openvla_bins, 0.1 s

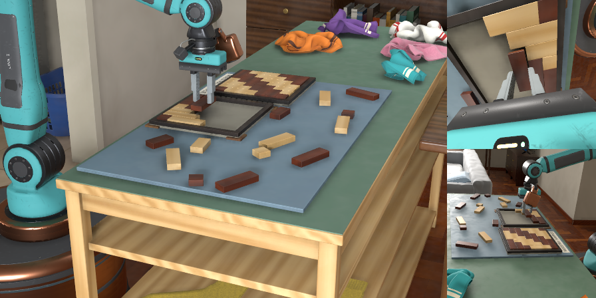R -52 -130 1786, 1 92 38, -92 -15 37, 29. Camera 612, -1 -93 -38

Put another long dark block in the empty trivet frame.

128 130 129 128 129 128 1
